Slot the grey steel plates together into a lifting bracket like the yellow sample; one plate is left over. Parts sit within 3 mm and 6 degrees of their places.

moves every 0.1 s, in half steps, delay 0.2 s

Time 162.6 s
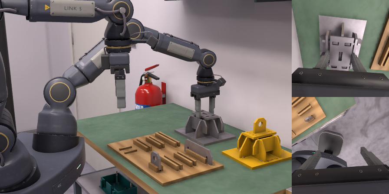C514 R481569506500600500509500400110e407505481 L557623641500600500413500450055e484536628

hold
L498496499
hold
hold
hold
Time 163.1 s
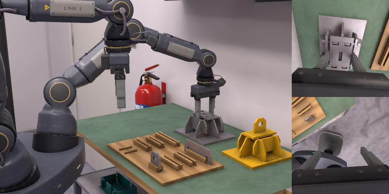C514 R481569506500600500509500400110e407505481 L557623641500600500413500450055e484537628

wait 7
L497498498500500500514
L497498498500500500508
hold
L498498499
hold
hold
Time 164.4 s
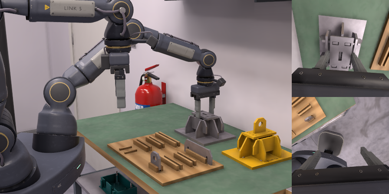C514 R481569506500600500509500400110e407505481 L557623641500600500413500450064e484537628

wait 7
L498488499
L498478499
L497470498
L497468498
L495466492
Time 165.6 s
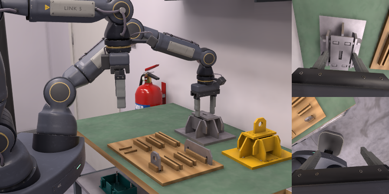C514 R481569506500600500509500400110e407505481 L557621641500600500413500450063e484536628

L491466485
L484472476
L477482469500500500462
L472490461
L471496456
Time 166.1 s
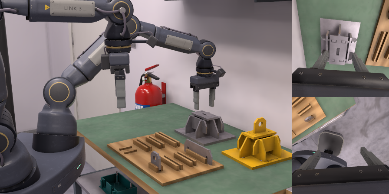C514 R481569506500600500509500400110e407505481 L555613638500600500413500450063e481532627

L469500452
L468500454
L467500451
L467500451
L466502448
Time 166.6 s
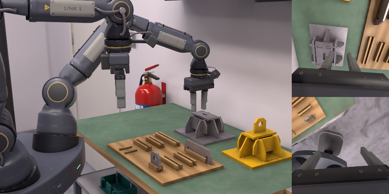C514 R481569506500600500509500400110e407505481 L548612626500600500413500450029e475525624

L464500444
L464500444
L464500444
L463500442
L462500441
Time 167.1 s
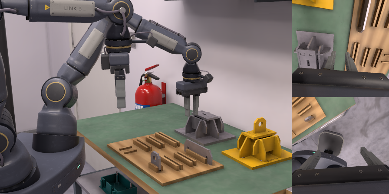C514 R481569506500600500509500400110e407505481 L540613612500600500413500450025e470519620

L460502440
L461502442
L463500442
L463498442
L462500441
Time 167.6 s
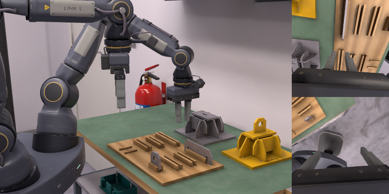C514 R481569506500600500509500400110e407505481 L530614596500600500413500450025e465515616

L461500442
L463500446
L464502444
L464502444
L463500446
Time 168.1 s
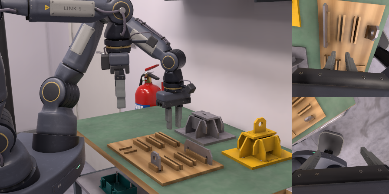C514 R481569506500600500509500400110e407505481 L521614580500600500413500450025e463513612

L465500447
L467502451
L467504451
L470504453
L473510457
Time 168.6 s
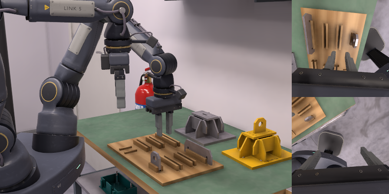C514 R481569506500600500509500400110e407505481 L512615565500600501413500450025e462512607

L476520464
L481532474
L491538485498500499500
L494540494
L498538499
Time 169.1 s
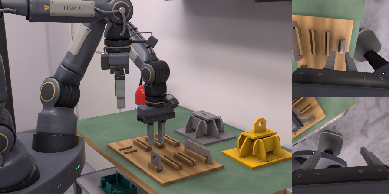C514 R481569506500600500509500400110e407505481 L505620555500600501413500450025e464513601

L499534502
L499530502
L497524501
L497522501
L497512501
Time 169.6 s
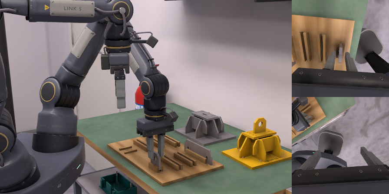C514 R481569506500600500509500400110e407505481 L505630554500600500413500450025e469516597

hold
hold
hold
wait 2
L501500503
hold
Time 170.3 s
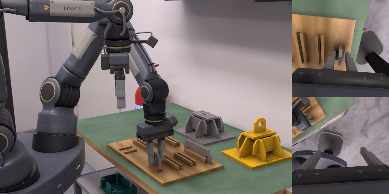C514 R481569506500600500509500400110e407505481 L505633554500600500413500450025e471517595

hold
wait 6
L498498499500500500490
hold
hold
L497500501
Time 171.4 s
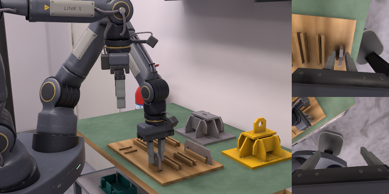C514 R481569506500600500509500400110e407505481 L505633554500600500413500450025e471517596

hold
hold
L497498501500500500484
hold
hold
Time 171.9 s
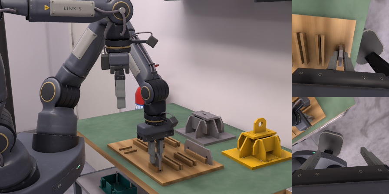C514 R481569506500600500509500400110e407505481 L505633554500600500413500450009e471517595

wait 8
L500490500
L500480500
L499472502
L497468501
L497466501
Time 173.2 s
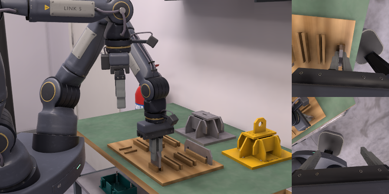C514 R481569506500600500509500400110e407505481 L505630554500600500413500450008e470516596

L500462500
L499460502
L497458501
L497454498
L498450499
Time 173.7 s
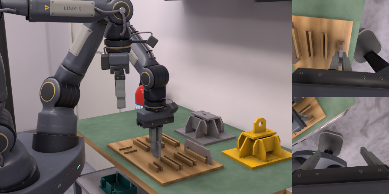C514 R481569506500600500509500400110e407505481 L505621554500600500413500450008e465513600

L501450503
L504452509
L510460522
L520470536
L526482545
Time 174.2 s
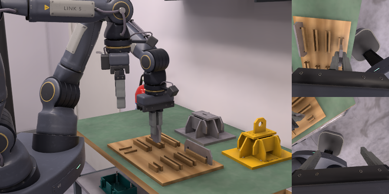C514 R481569506500600500509500400110e407505481 L506608555500600500413500450008e460510604

L529494549
L531496552
L532496555
L532496555
L532498555
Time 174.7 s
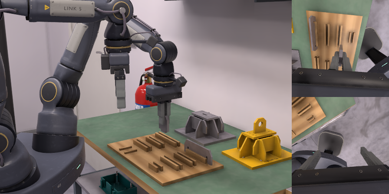C514 R481569506500600500509500400110e407505481 L514605568500600500413500450008e458510610

L532498555
L532498555
L533498556
L533498556
L533498556
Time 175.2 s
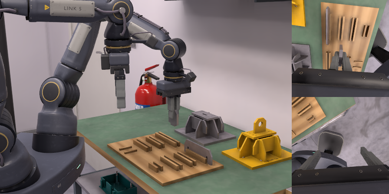C514 R481569506500600500509500400110e407505481 L522605583500600500413500450008e459511614

L532498555
L532498558
L532498555
L532498555
L533498553
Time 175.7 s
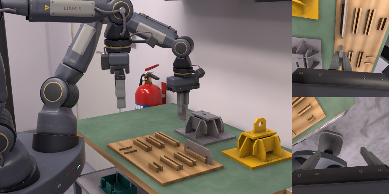C514 R481569506500600500509500400110e407505481 L532605599500600500413500450008e462514617

L533498553
L529498551
L529498551
L529498549
L529498549
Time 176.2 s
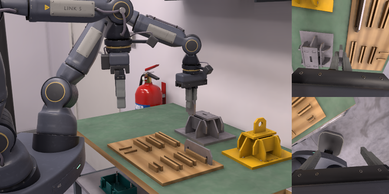C514 R481569506500600500509500400110e407505481 L541605614500600500413500450008e467518620

L527496548
L525498546
L526498545
L524498541
L525496539
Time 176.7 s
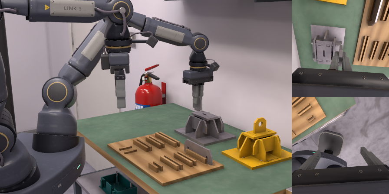C514 R481569506500600500509500400110e407505481 L548605627500600500413500450008e473523623

L522498537
L521500534
L518504532
L515510526
L507516516
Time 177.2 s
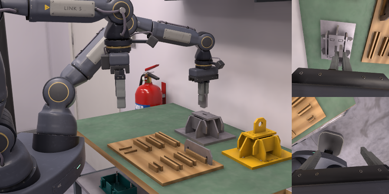C514 R481569506500600500509500400110e407505481 L555606637500600500413500450008e479529626

L500522507
L499520502
L498518499
L497510498
hold
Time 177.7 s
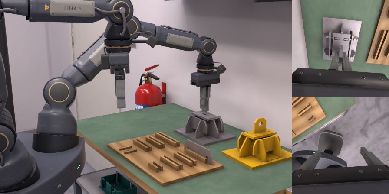C514 R481569506500600500509500400110e407505481 L557611641500600500413500450008e482533627

hold
hold
L498498499
hold
hold
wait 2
